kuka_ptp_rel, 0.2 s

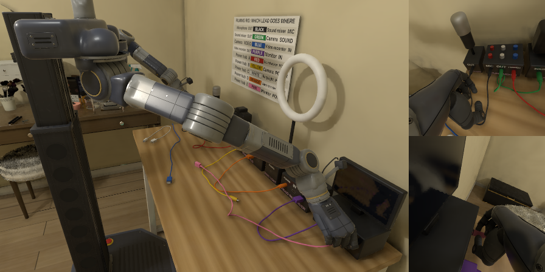R joints 42 77 -122 37 -119 50 -63, 623 -545 27, 29 0 -96, 1 -100 1, 0, tips 13 36 105, 19 57 108, 7 45 63, -10 43 56, -22 42 51. L joints 77 95 -123 111 -139 42 -70, 446 343 102, 11 -29 -95, -76 -64 11, 9, tips 17 -29 107, 18 -64 108, 6 -44 74, -10 -40 66, -21 -39 59. Torso joints 586. Base. Camera 132 -900 567, 27 87 -43, 96 -29 0

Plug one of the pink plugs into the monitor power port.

R: GRIP(0.0)
L: GRIP(9.0)
